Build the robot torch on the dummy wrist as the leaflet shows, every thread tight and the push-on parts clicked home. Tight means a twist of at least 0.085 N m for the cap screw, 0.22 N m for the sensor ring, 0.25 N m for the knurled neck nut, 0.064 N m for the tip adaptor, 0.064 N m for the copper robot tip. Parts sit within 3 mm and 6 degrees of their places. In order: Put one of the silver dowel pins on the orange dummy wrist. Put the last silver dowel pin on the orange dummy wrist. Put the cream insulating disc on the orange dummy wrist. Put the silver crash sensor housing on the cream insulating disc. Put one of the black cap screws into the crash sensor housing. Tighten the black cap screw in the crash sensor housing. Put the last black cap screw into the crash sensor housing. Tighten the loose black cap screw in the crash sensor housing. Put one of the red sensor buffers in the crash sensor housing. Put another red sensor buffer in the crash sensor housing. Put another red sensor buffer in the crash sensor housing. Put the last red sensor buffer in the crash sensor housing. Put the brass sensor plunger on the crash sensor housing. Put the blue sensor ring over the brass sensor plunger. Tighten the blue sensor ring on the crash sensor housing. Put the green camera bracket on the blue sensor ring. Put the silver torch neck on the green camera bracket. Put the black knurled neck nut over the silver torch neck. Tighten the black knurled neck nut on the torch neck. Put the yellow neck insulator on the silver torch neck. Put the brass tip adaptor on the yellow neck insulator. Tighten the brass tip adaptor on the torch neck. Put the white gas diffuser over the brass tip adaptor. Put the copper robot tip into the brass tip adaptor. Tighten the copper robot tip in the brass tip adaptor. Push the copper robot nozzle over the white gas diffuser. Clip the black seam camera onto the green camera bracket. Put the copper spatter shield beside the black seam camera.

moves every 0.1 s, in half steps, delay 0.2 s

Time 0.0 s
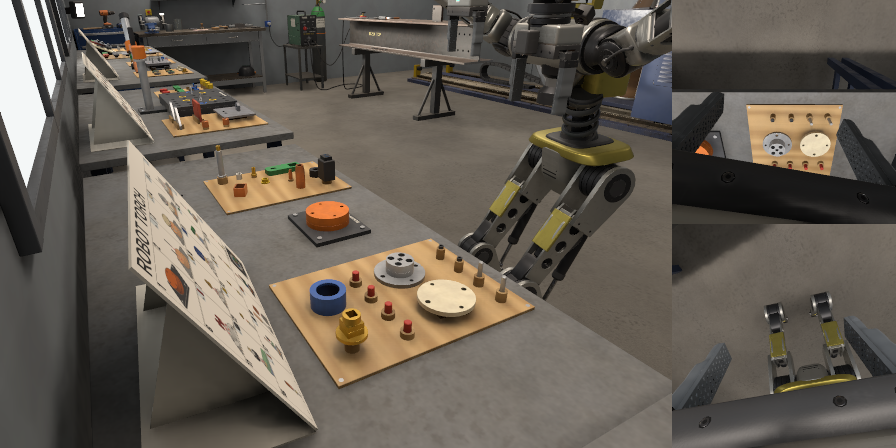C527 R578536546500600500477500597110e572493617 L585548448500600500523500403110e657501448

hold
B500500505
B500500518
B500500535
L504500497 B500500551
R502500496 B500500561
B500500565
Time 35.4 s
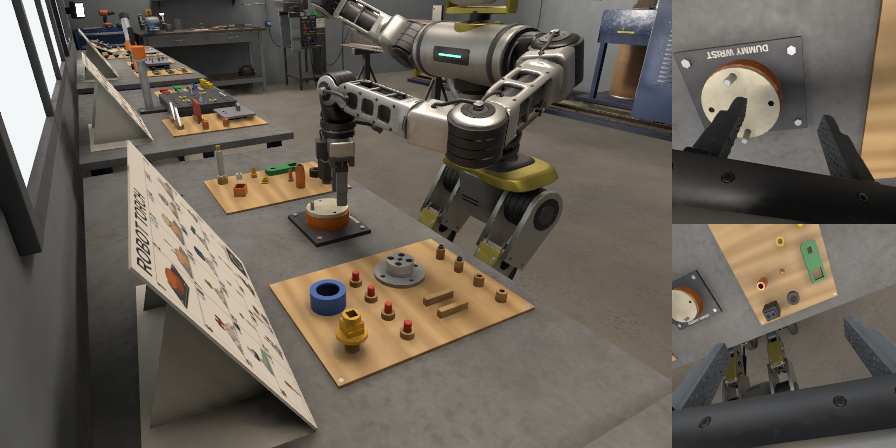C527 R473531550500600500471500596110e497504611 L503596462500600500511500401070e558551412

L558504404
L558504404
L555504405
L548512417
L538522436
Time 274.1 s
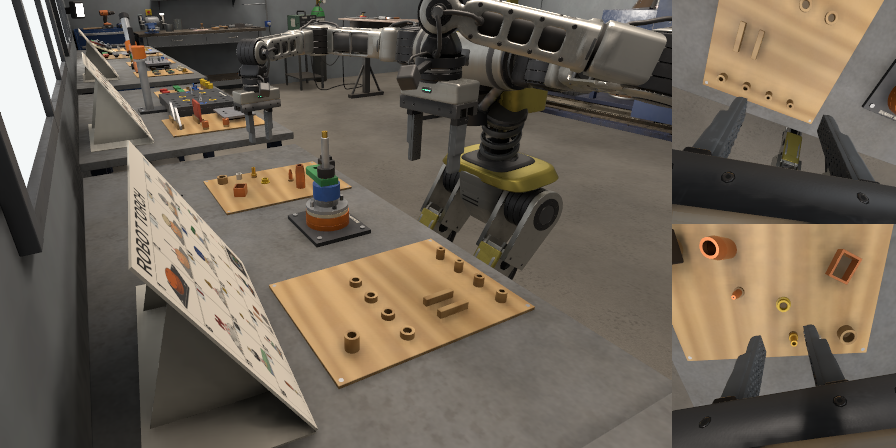C527 R450593546500600500419500441038e487532607 L537563420500600500441500581070e602526396

R501568498
R500544500
R500522500
hold
hold
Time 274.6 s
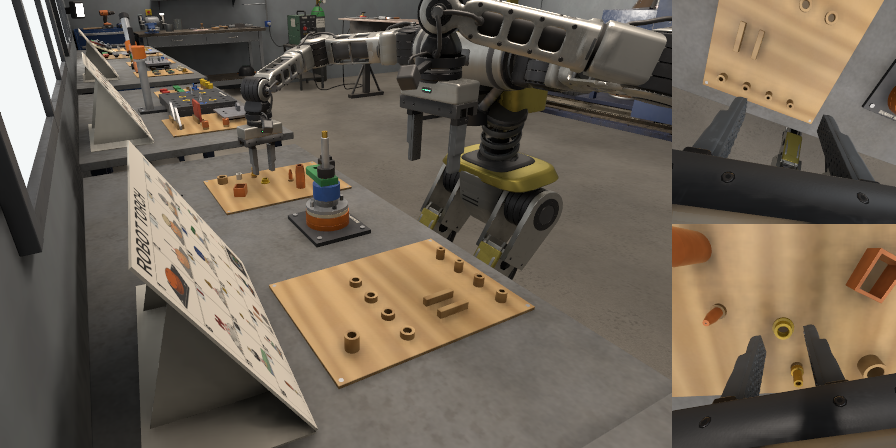C527 R450609546500600500419500441038e487538605 L537563420500600500441500581070e602526396

hold
R499512502
R499524502
R499526502
R501522503
R501514503
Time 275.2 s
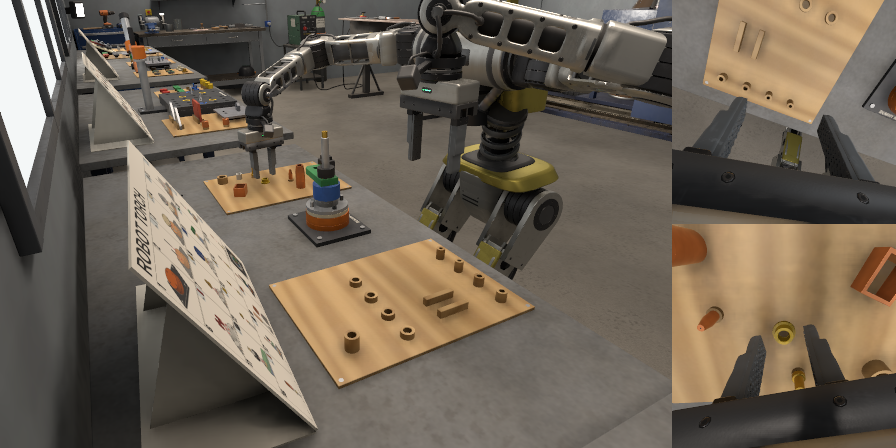C527 R450613546500600500419500441038e486539605 L537563420500600500441500581070e602526396

hold
hold
R500500500500500500462
Re500494500
hold
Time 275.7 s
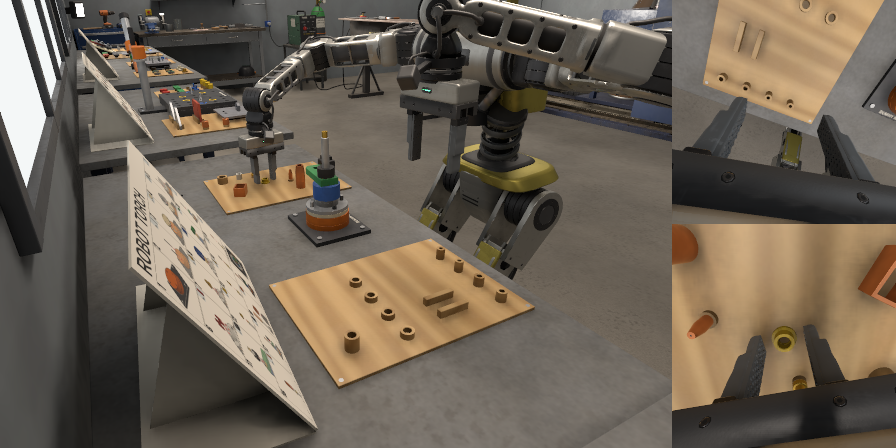C527 R450615546500600500419500441029e487540605 L537563420500600500441500581070e602526396

hold
hold
hold
R505480491
R512460479500498500500
R527446455
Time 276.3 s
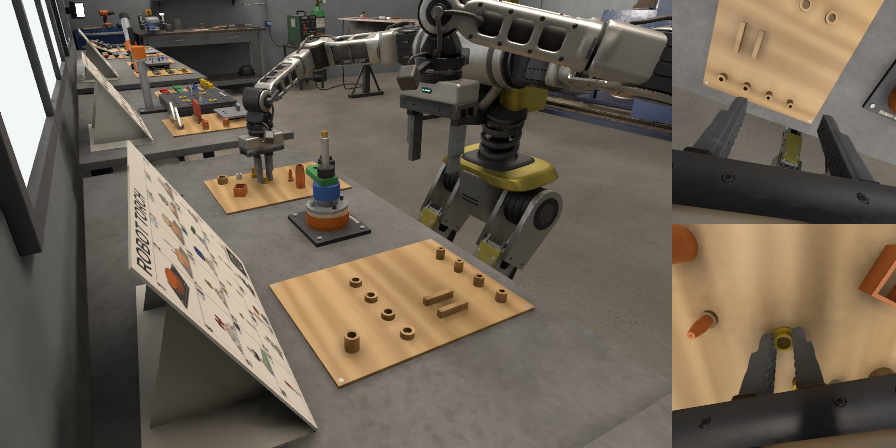C527 R450615546500600500419500441017e486539605 L537563420500600500441500581070e603525396

R543440435500498500500
R551432421500496500500
R554428415e475470450
R556426412501498498500e476466436
R556426412501496498500e478468436
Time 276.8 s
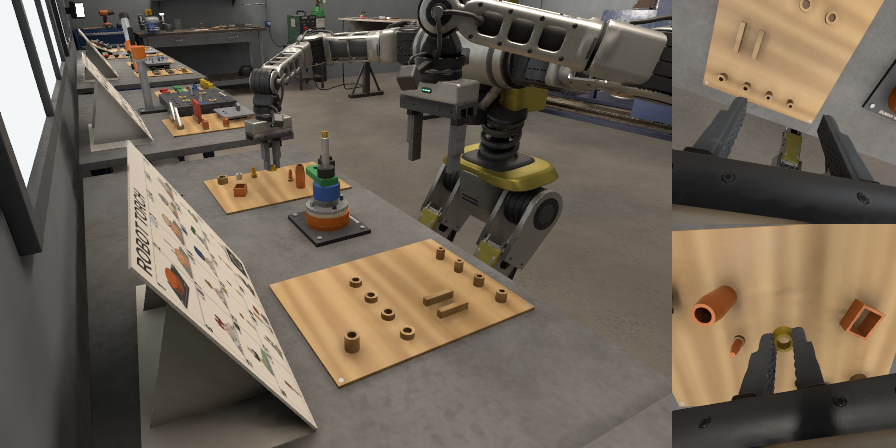C527 R460598531500600500421500439017e482533597 L537563420500600500441500581070e603525396

R557426413e482468426
R555426414500496500500e486464426
R555428414e491464417
R556428412498496499500e497462414
R556426412
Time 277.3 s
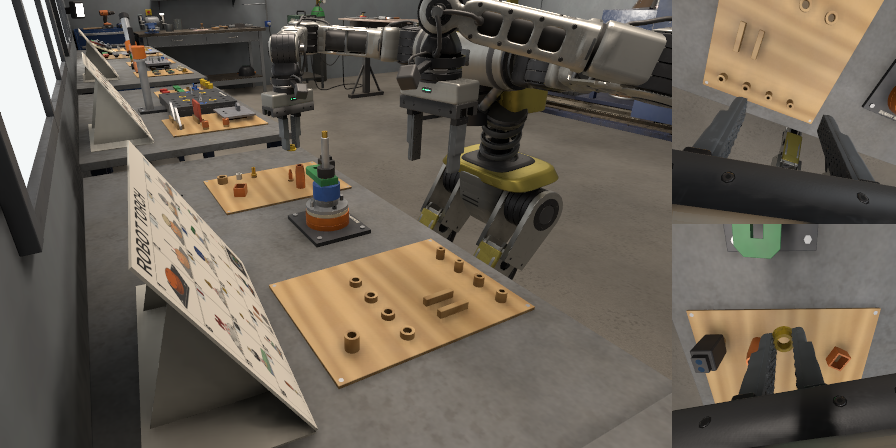C527 R475578507500600500423500437017e478523576 L537563420500600500441500581070e602525396

R555428414500498500500
R552438419500496500500
R546452429
R528488454
R511520481
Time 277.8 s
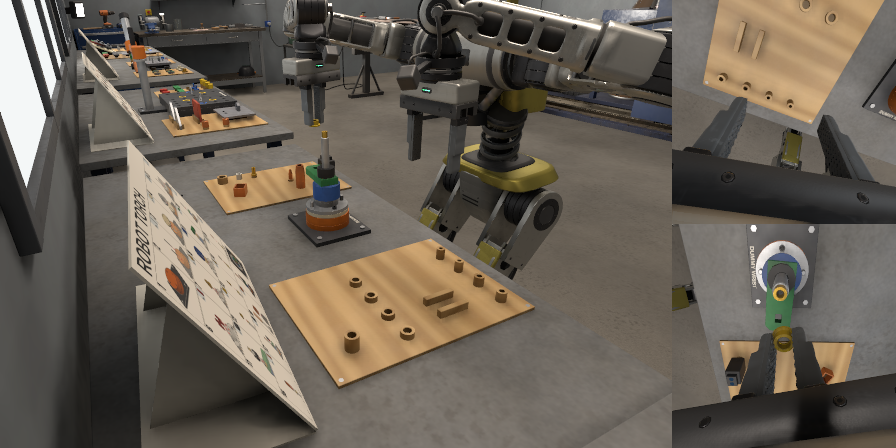C527 R490559483500600500425500434017e482513552 L537563420500600500441500581070e602526396

R502524496
hold
hold
hold
hold
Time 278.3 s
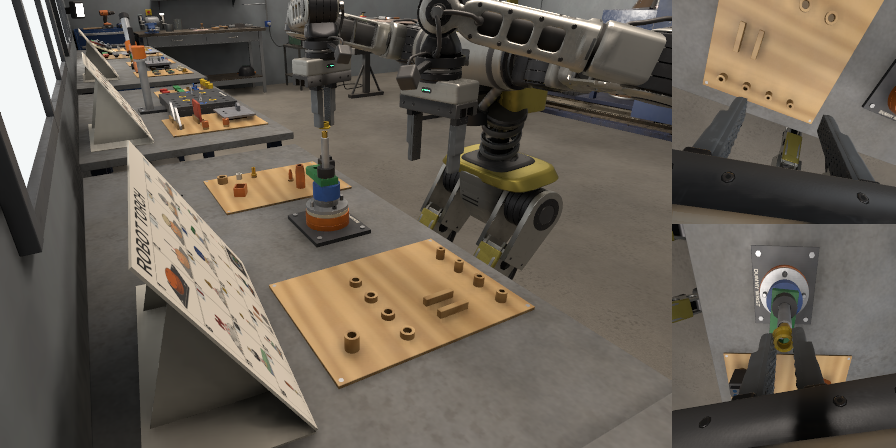C527 R493561479500600500425500434017e482514550 L537563420500600500441500581070e602526396

R499504497
R499508497
R501512498
R500512500
R500512500
R500512500
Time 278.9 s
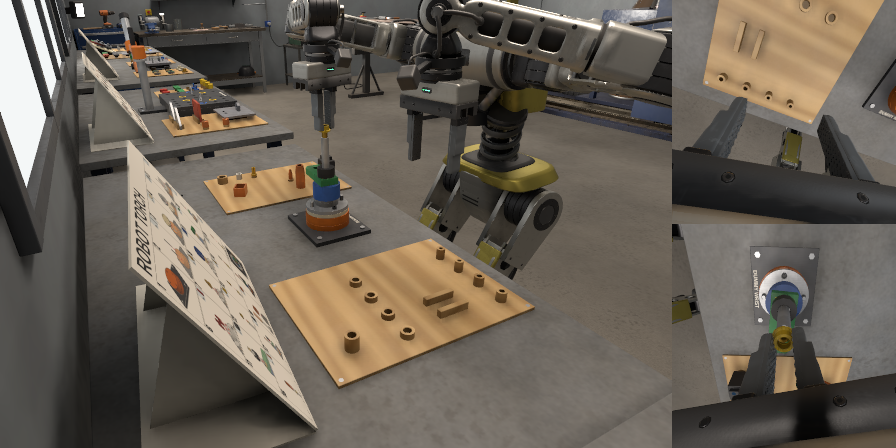C527 R493563479500600500425500434017e482516550 L537563420500600500441500581070e602526396

R500512500
R500510500
hold
hold
R500508500
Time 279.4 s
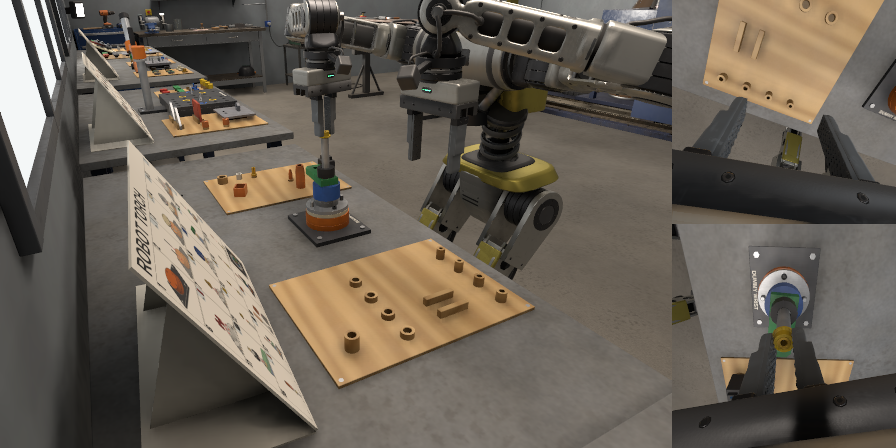C527 R493566479500600500425500434017e482517550 L537563420500600500441500581070e602526396

R500512500
R500516500
R500522500
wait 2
R500514500
R500506500
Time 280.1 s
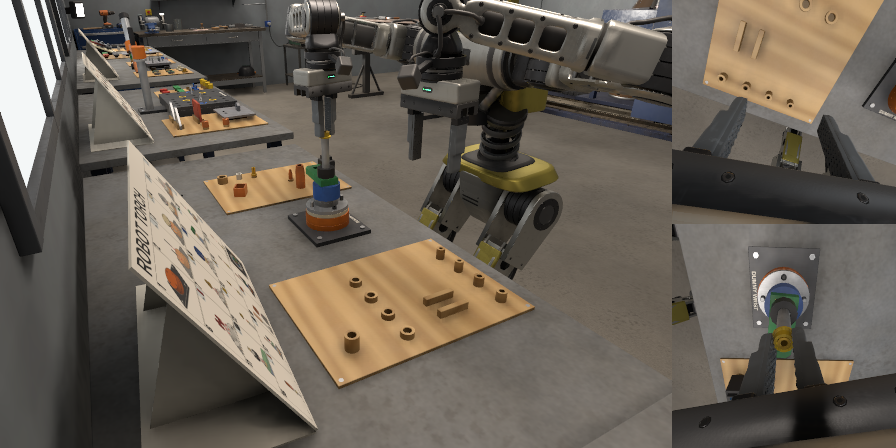C527 R493566479500600499425499434017e482517550 L537563420500600500441500581070e602526396

R498500499
R498496499
R500494500
hold
hold
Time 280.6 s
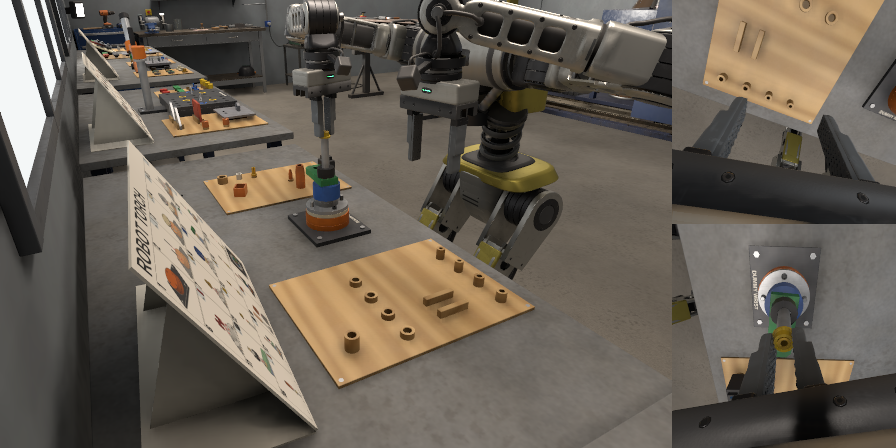C527 R493566479500600500425500434017e482517550 L537563420500600500441500581070e602526396

hold
R500496500500500500515
R500498500
R500500500
hold
hold
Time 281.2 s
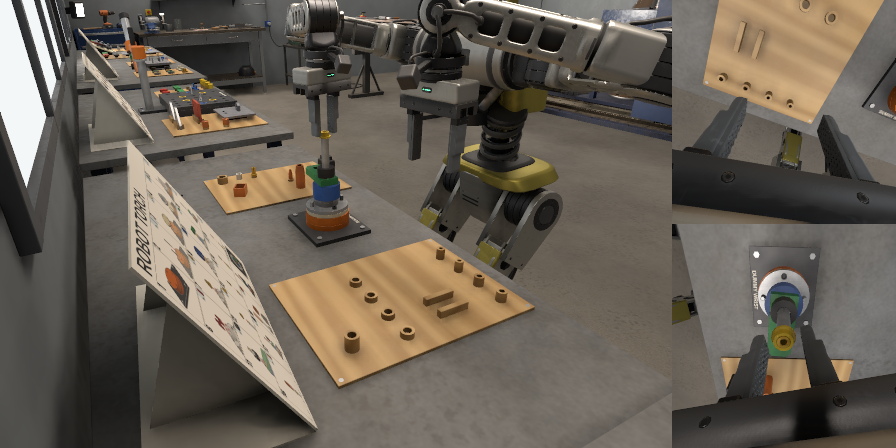C527 R493565479500600500425500434032e482517550 L537563420500600500441500581070e602525396

hold
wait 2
R500480500
R498460504500496500496
R486458522500482500500
R470468545500464500500
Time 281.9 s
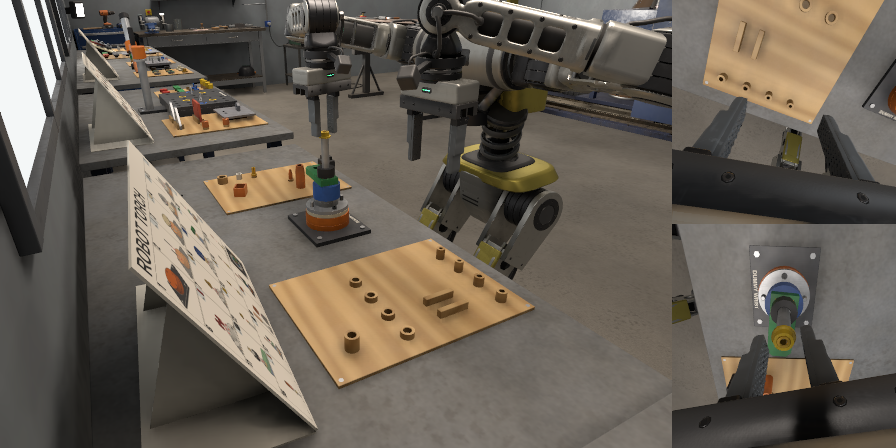C527 R493563479500600500425500434032e482515550 L537563420500600500441500581070e602526396

R453490572500444500500
R440510588500430500500
R435518597500424500500
R434520598500422500500
R437520598502420501500
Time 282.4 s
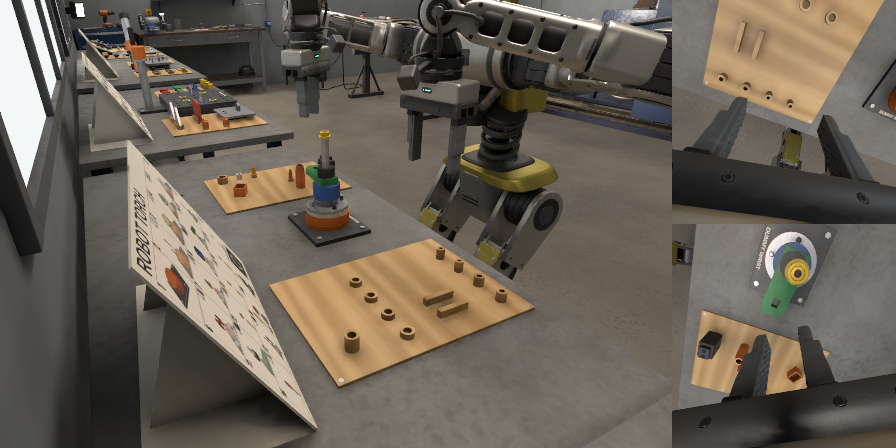C527 R481559496500600500463500407028e479518570 L537563420500600500441500581070e602526396

R435520597502420501500
R435520597502420501500
R435520597500420500500
R435518597500422500500
R435518597502422501500e526510565
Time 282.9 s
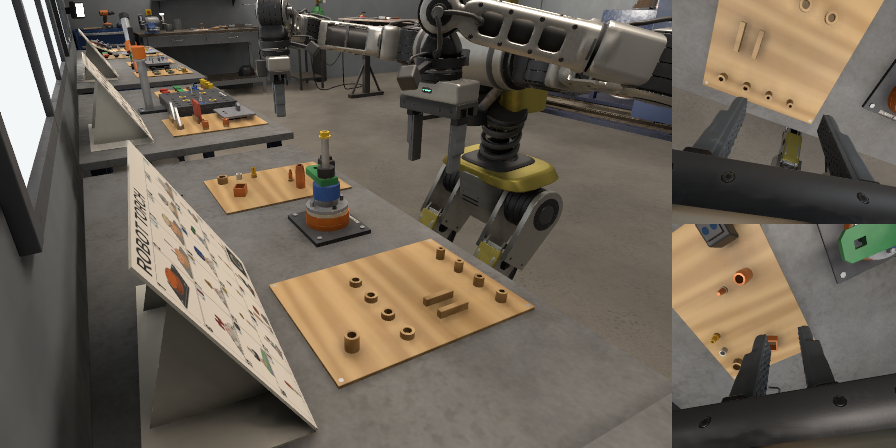C527 R463565523500600500537500407028e481525593 L537563420500600500441500581070e603526396

R435520597502420501500e524506552
R436524595500420500500
R444542585500428500500
R454564571502440501500
R472592542502464501500
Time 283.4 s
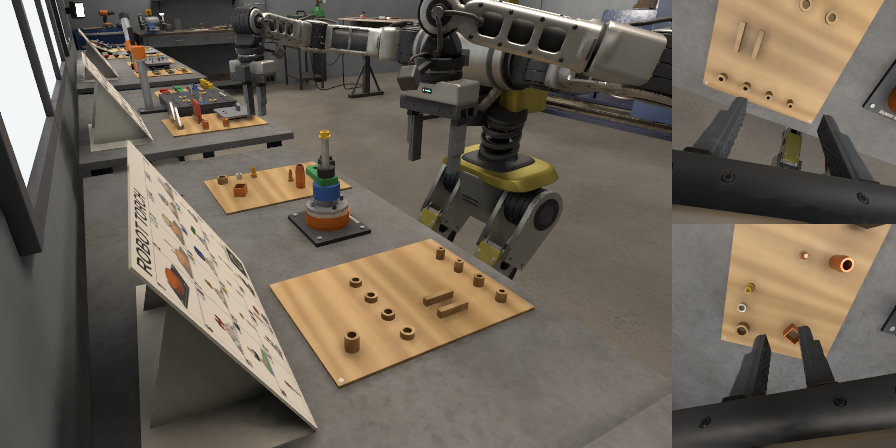C527 R445571549500600499590500455028e488529607 L537563420500600500441500581070e602526396

R489608517
R497604505
R499590502
R501568498499498502500
R501546498
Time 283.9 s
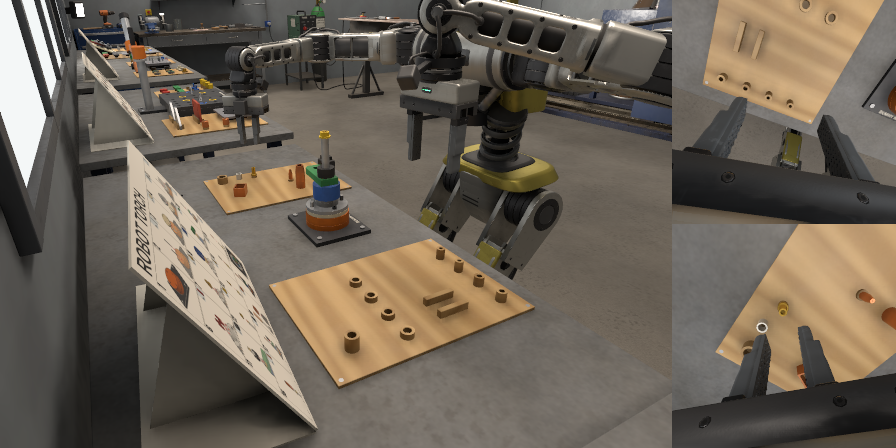C527 R440596557500600500597500476028e489537610 L537563420500600500441500581070e602526396

R501522498
hold
hold
hold
hold
R499516502
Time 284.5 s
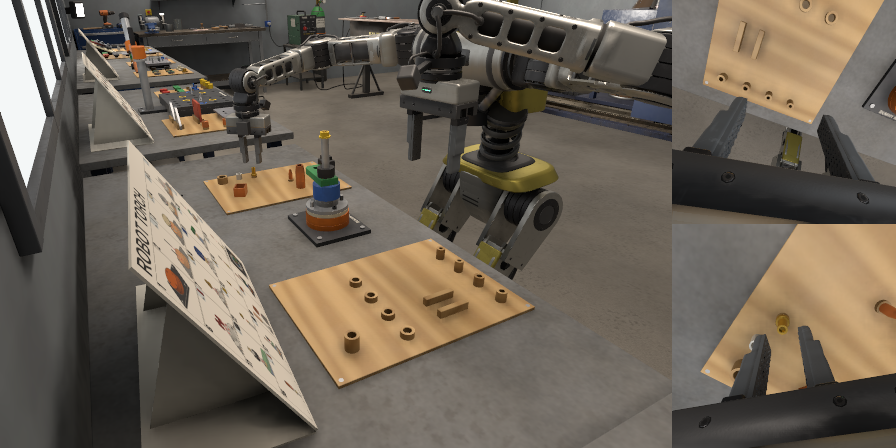C527 R440605557500600500597500477028e489539609 L537563420500600500441500581070e602526396

R498532504
R500538504
R501532503
R502518501
R500506500
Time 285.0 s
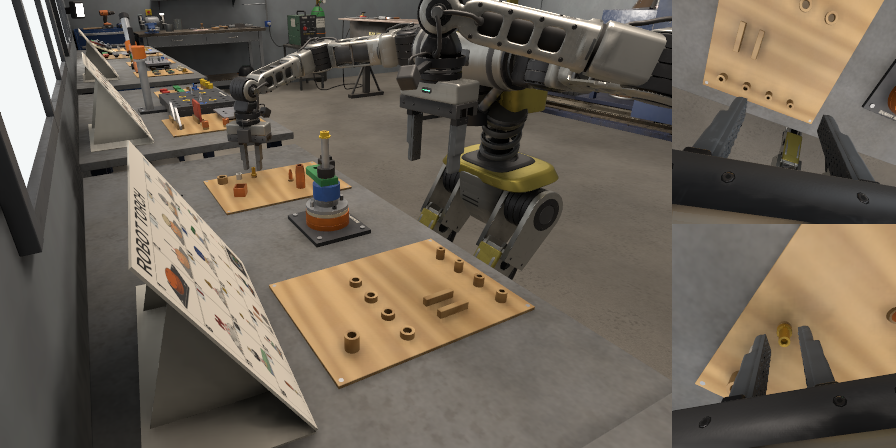C527 R440612558500600500597500477028e489542609 L537563420500600500441500581070e602526396

Re498492499
R500500500500502500472
hold
hold
hold
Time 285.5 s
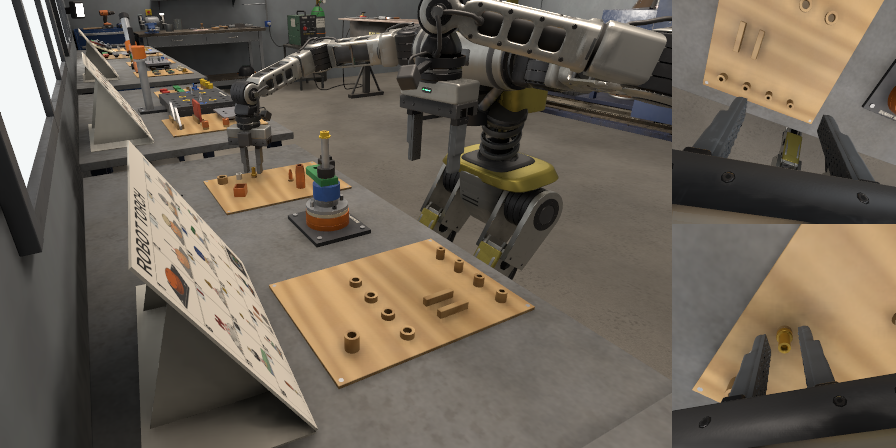C527 R440613558500600500597500476010e489541609 L537563420500600500441500581070e602526396

hold
hold
R501480498
R503458495500494500500
R516446475500470500500
R533446449501442498500
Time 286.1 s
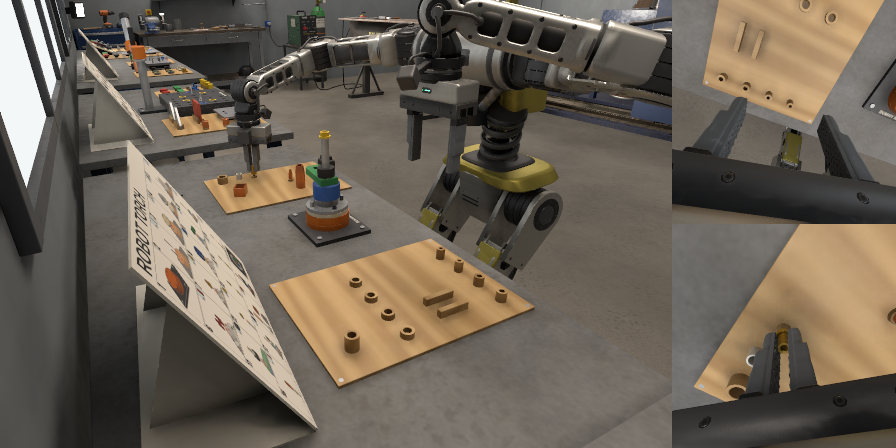C527 R440608557499600500597501478010e489540609 L537563420500600500441500581070e602526396

R546444429501420498500
R554444418500406500500
R556444415500402500500
R556444415501402498500
R556444415501402498500e474476447
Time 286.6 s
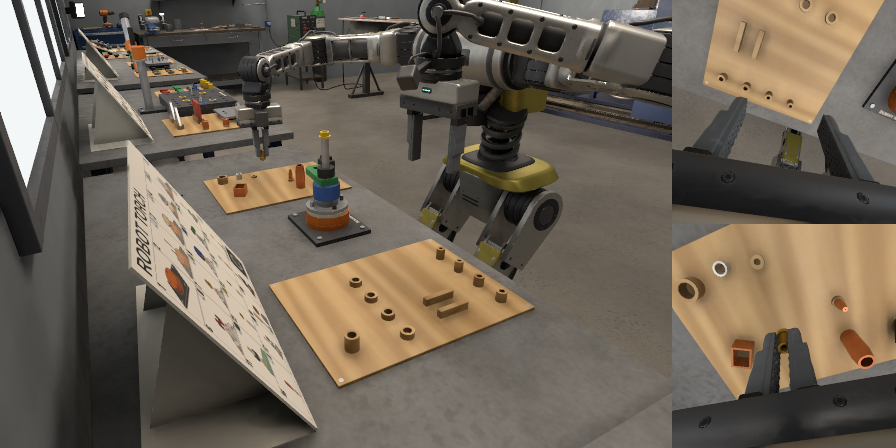C527 R453593538499600500586501551010e485536603 L537563420500600500441500581070e602526396

R556442415498402499500e477472439
R556442415500402500500
R556444415500404500500
R556444415501404498500
R556444415501402498500
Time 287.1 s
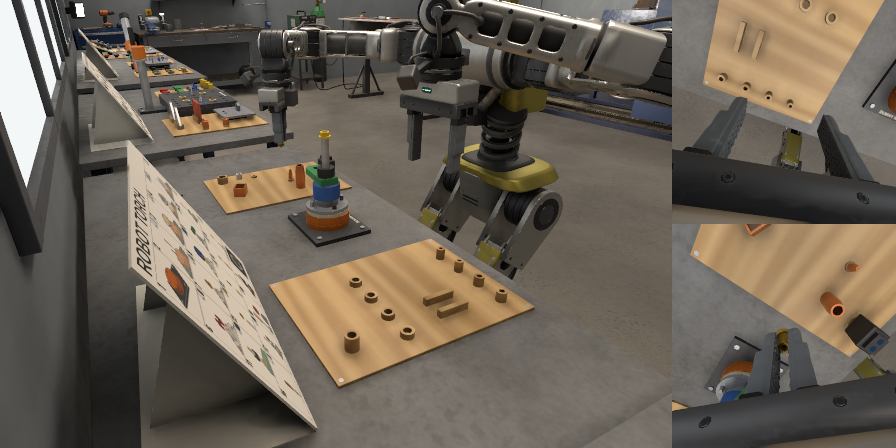C527 R469577515499600500510500599010e479529586 L537563420500600500441500581070e602525396

R556442415500402500500
R555442416498402499500
R554444415498402499500e508462411
R553446417500404500500e517446416
R550456427500414500500e520456422
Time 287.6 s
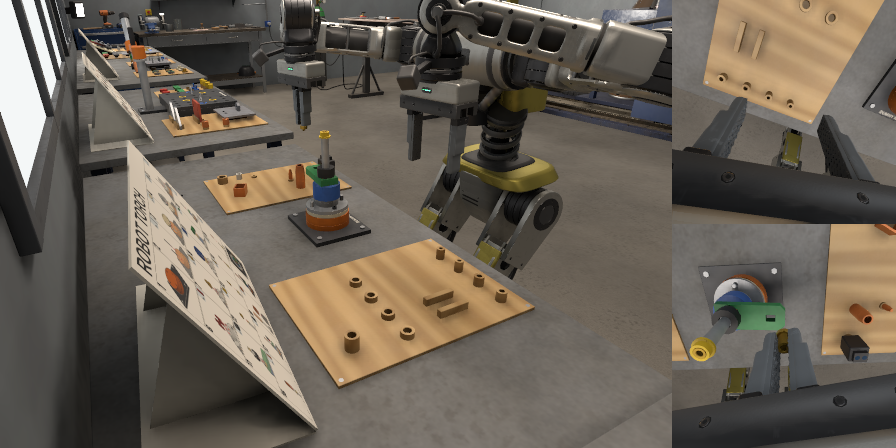C527 R484561492500600500426500567010e478521562 L537563420500600500441500581070e602525396

R540472440500430500500
R521504466500460500500
R507526488
R500524500
R499508502498500499500
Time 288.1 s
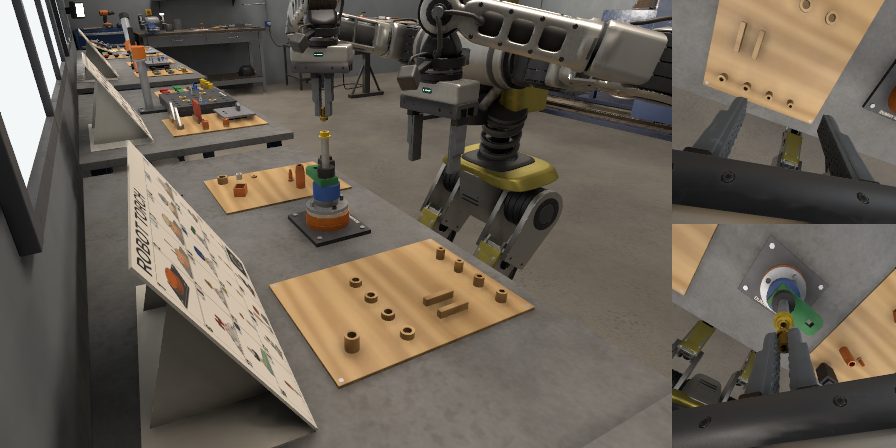C527 R493558479500600501402500522010e482517548 L537563420500600500441500581070e603525396

hold
hold
R500502500
R500506500
R500510500
R500510500
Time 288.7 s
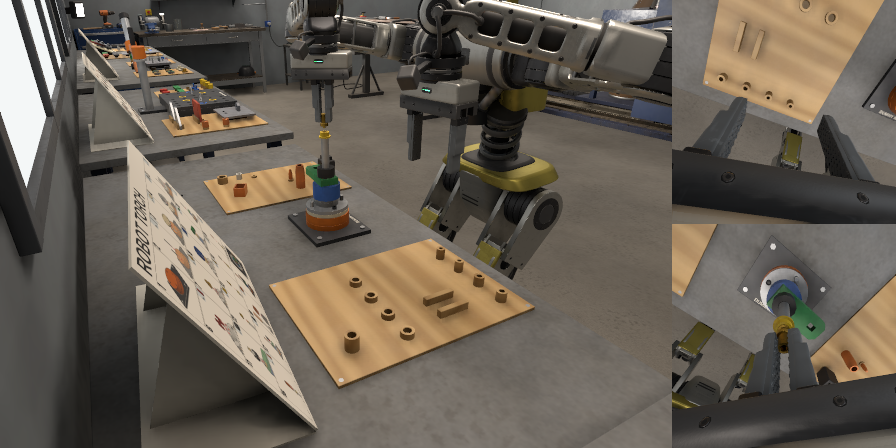C527 R493559479500600500402500522010e482518549 L537563420500600500441500581070e603525396

R500508500
hold
hold
R500502500500550500500
R500502500500600500500
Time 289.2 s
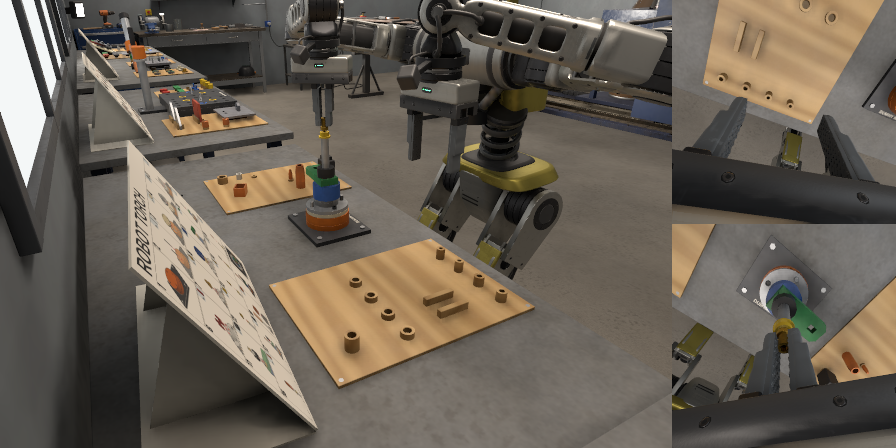C527 R493561479500600500402500522010e481519549 L537563420500600500441500581070e603525396

R500502500500618500500
R500502500500618500500
R500502500500618500500e504484502
R500502500500618500500
R500502500500618500500
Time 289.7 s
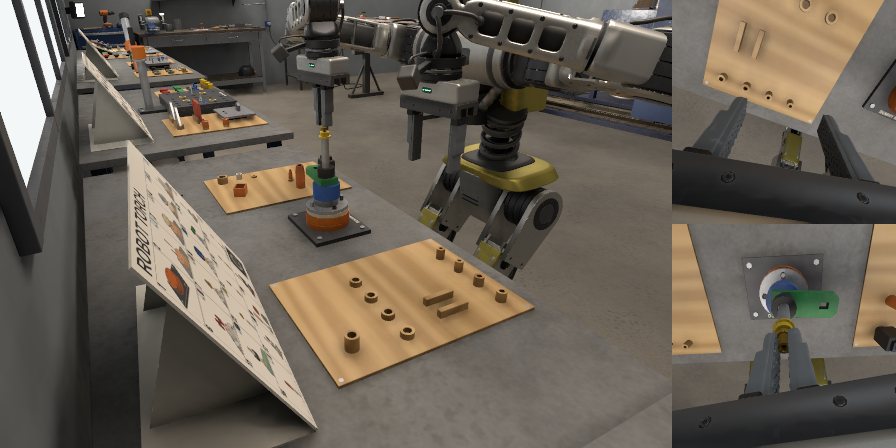C527 R493561479500600500459500591010e482516549 L537563420500600500441500581070e603525396

R500502500500618500500
R500502500500618500500
R500502500500618500500e504480505
R500502500499618502500
R500502500499618502500
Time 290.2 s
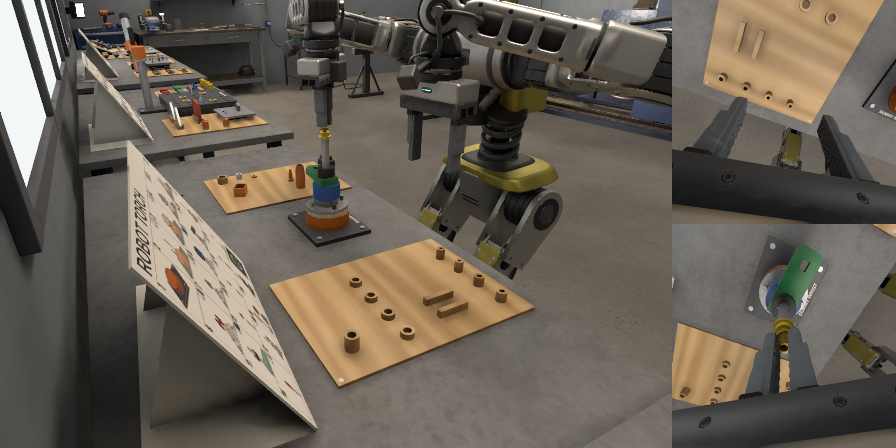C527 R493561479500600500564500577010e483511550 L537563420500600500441500581070e602525396

R498502499500618500500
R498502499500618500500
R500502500500618500500
R500502500500618500500e510474503
R500502500500618500500
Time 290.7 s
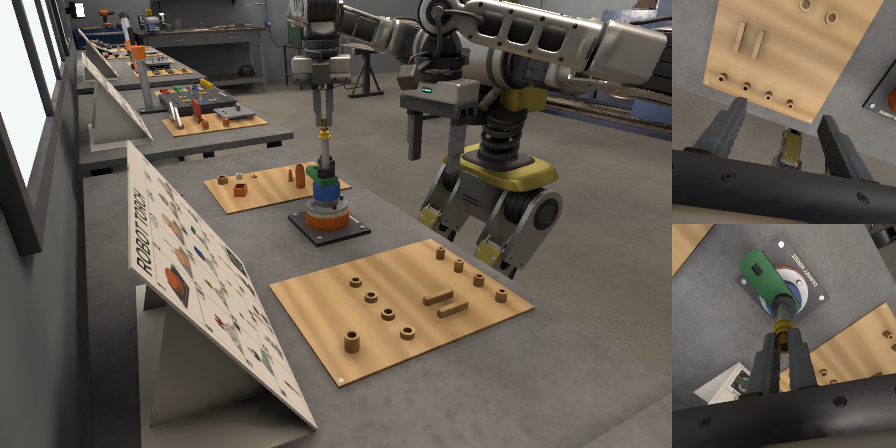C527 R493561479500600500597500476010e484507551 L537563420500600500441500581070e603525396

R500502500502618501500
R500502500500618500500
R500502500500620500500
R500502500500620500500
R500502500500618500500
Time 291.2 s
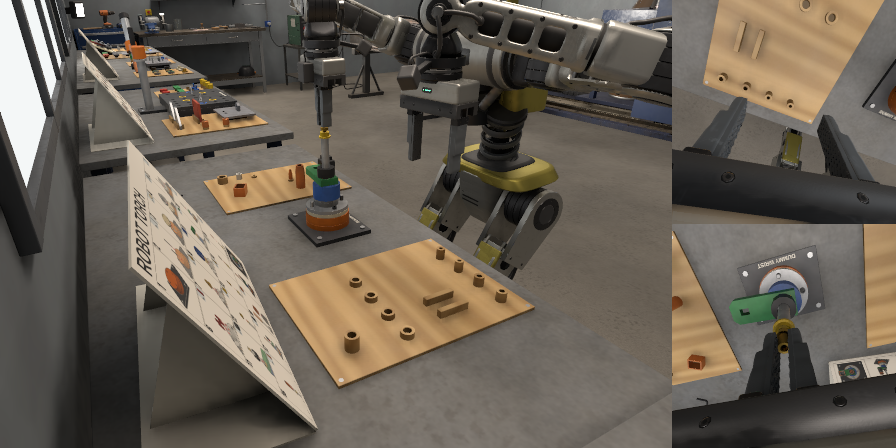C527 R493561479500600500520500402010e487501551 L537563420500600500441500581070e603525396

R500502500500618500500
R500502500500610500500
R500500500500568500500
R500502500500516500512
R500508500500454500500
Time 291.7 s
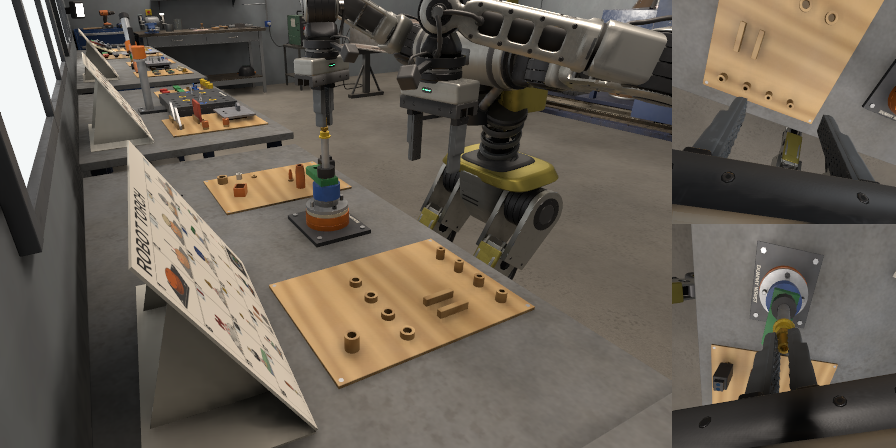C527 R493561479500600500425500434010e490495550 L537563420500600500441500581070e603525396

R500512500500404500500e489520499
R500508500500384500500
R500502500500382500500
R500500500500382500500
R498500499500382500500
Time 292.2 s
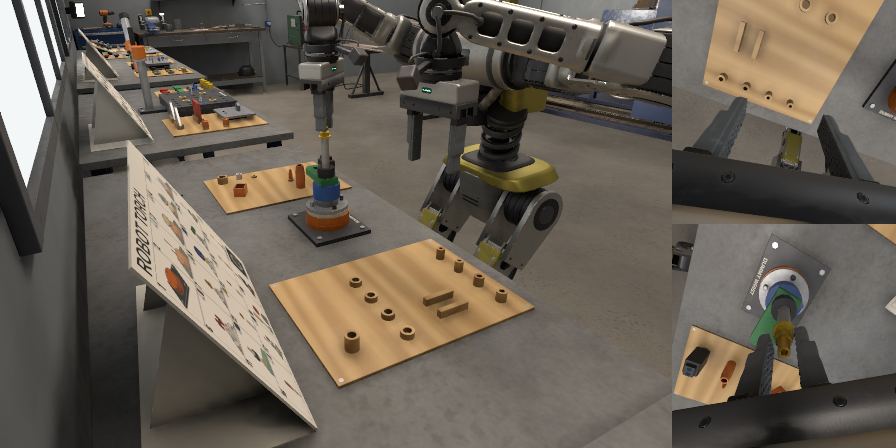C527 R493563479500600500482500402022e487500551 L537563420500600500441500581070e602526396

R500500500500382500500
R500500500500382500500
R500500500500382500500
R500500500500382500500e494514499
R500500500500382500500
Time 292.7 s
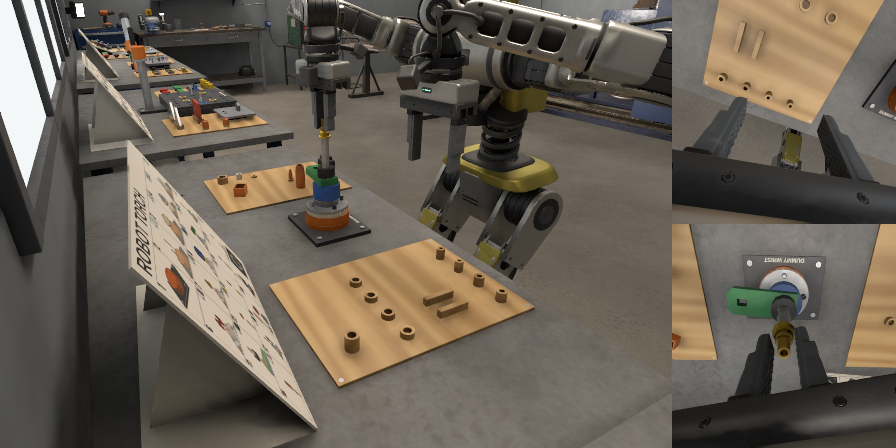C527 R493563479500600500580500441022e484507551 L537563420500600500441500581070e602525396

R501500498500382500500
R500502500500382500500
R500500500500382500500
R500500500500382500500
R500500500500382500500
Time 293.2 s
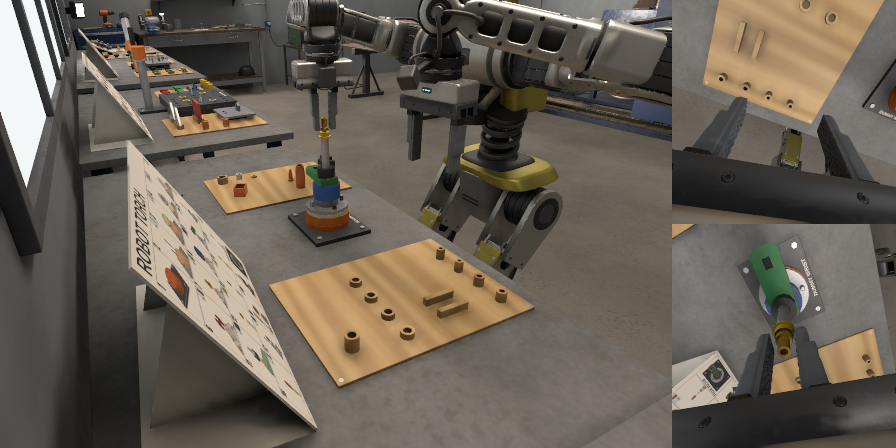C527 R493563479500600500589500546022e483512550 L537563420500600500441500581070e603525396

R500500500500382500500
R500502500500382500500e498508499
R500500500500382500500
R500500500500382500500
R500500500500382500500
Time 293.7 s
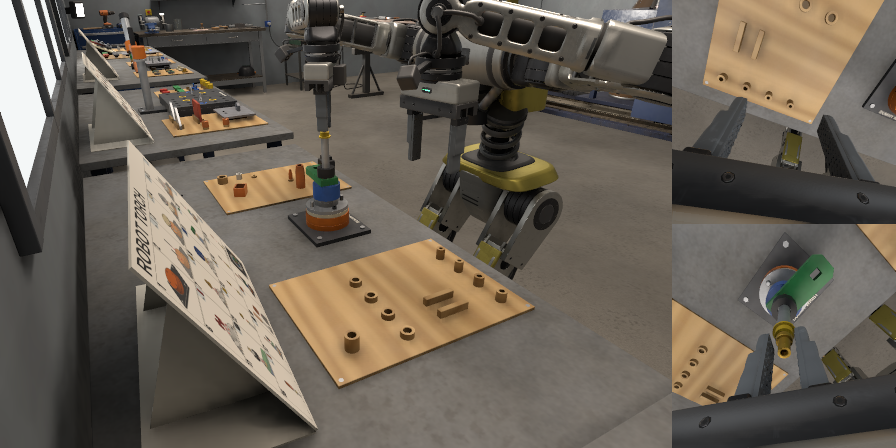C527 R493563479500600500497500600022e482515550 L537563420500600500441500581070e603525396

R500500500500382500500
R500500500500382500500
R500500500502390501500
R500500500502430501500
R500500500500484500478
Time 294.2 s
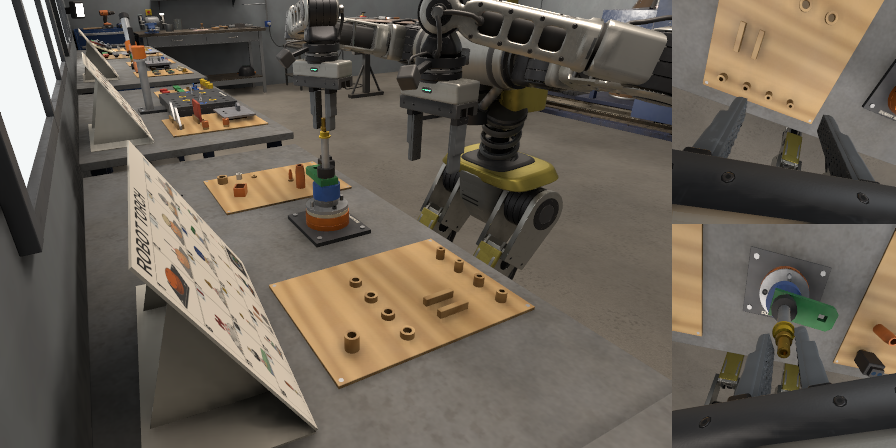C527 R493563479500600500409500542022e481519549 L537563420500600500441500581070e603525396

R500500500500546500500
R500500500500594500500e503484504
R500500500500616500500
R500500500500618500500
R500500500500618500500
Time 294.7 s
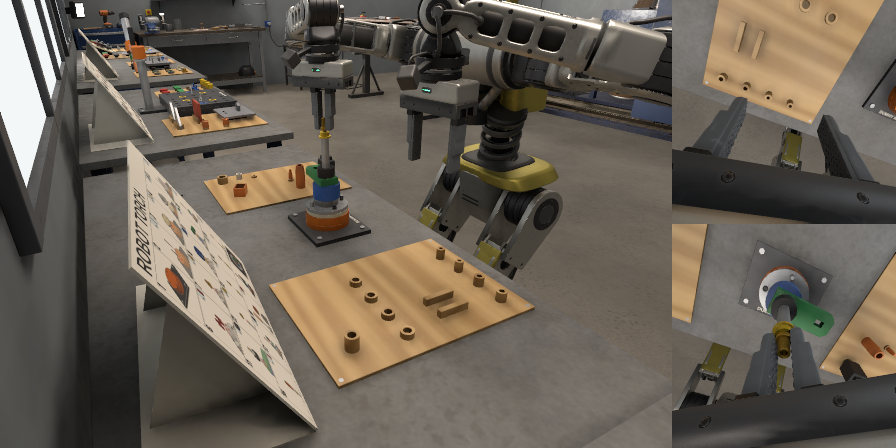C527 R493563479500600500424500564014e482517549 L537563420500600500441500581070e603525396

R500500500500618500500
R500500500500618500500
R500500500500618500500
R500500500499620502500
R500500500499620502500e504480505
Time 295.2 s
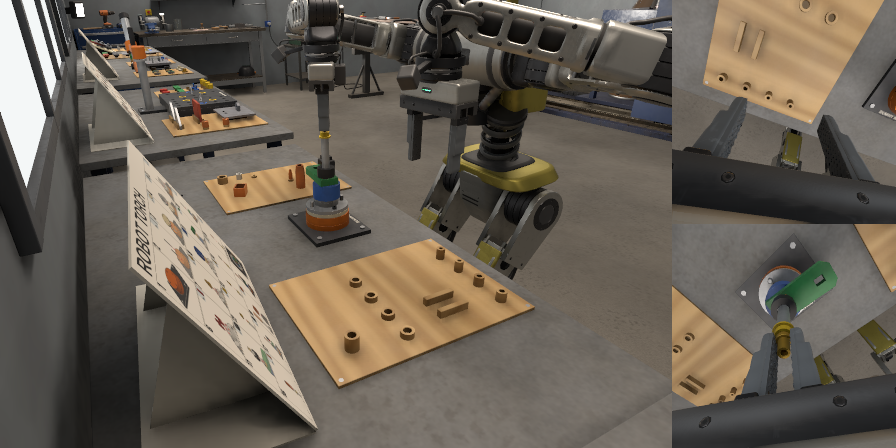C527 R493563479500600500524500597014e482514550 L537563420500600500441500581070e602525396

R500500500500618500500
R500500500500618500500
R500500500500618500500
R500500500499618502500
R500500500499618502500e508476502
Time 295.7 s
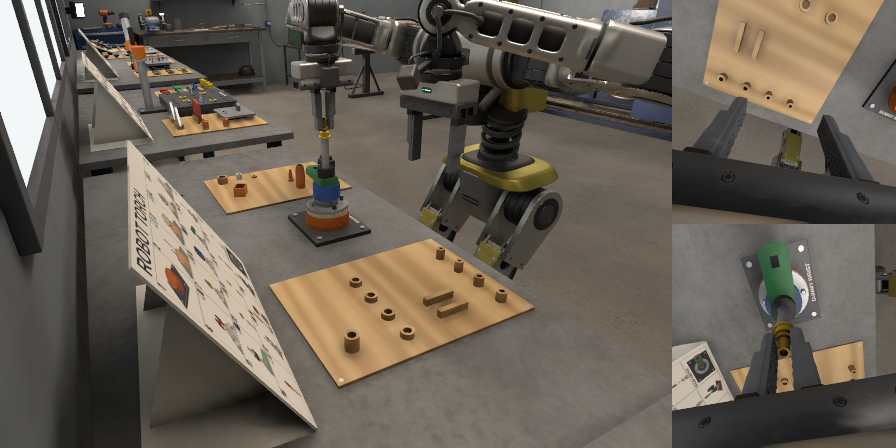C527 R493563479500600500598500520014e483510550 L537563420500600500441500581070e602525396

R500500500500618500500
R498500499500618500500
R498500499500618500500
R500500500500618500500
R500500500500618500500e513472498
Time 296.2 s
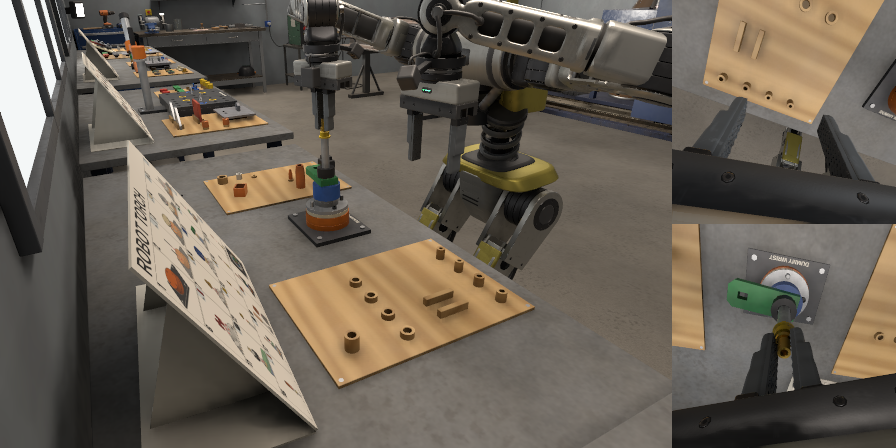C527 R493563479500600500561500420014e485505551 L537563420500600500441500581070e602525396

R500500500500618500500
R500500500500618500500
R500500500500618500500
R500500500502610501500
R500500500500568500500
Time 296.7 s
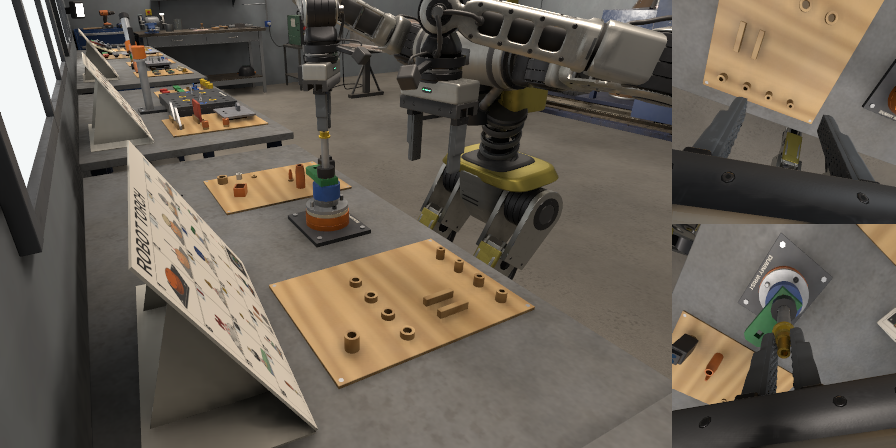C527 R493563479500600500455500411014e489498550 L537563420500600500441500581070e603525396

R500500500500524500500
hold
hold
R500500500500450500510
R500500500500400500508
